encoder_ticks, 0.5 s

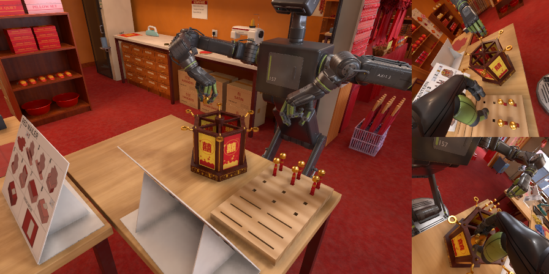R joints 109 45 -102 89 138 -78 -71, 443 -149 230, 0 0 -100, -36 93 0, 17, tips 15 29 124, 25 62 126, 6 61 125, -10 43 56, -22 41 51. L joints 108 71 -92 119 110 -65 -13, 400 217 237, 0 1 -100, -49 87 1, 24, tips 15 -27 124, 24 -67 125, 6 -66 126, -10 -40 66, -22 -39 60. Torso joints 408. Base. Camera 1169 531 626, -63 -59 -50, -68 73 0
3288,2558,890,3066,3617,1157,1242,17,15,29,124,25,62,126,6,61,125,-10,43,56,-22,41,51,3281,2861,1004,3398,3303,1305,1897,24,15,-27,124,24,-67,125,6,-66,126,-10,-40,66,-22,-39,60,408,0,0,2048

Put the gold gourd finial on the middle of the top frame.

3263,2352,906,2914,3646,1140,1196,3,19,64,108,21,41,117,5,46,117,-10,43,56,-21,41,52,3282,2861,1004,3400,3303,1305,1899,24,15,-27,124,24,-67,125,6,-66,126,-10,-40,65,-21,-39,60,408,0,0,2048
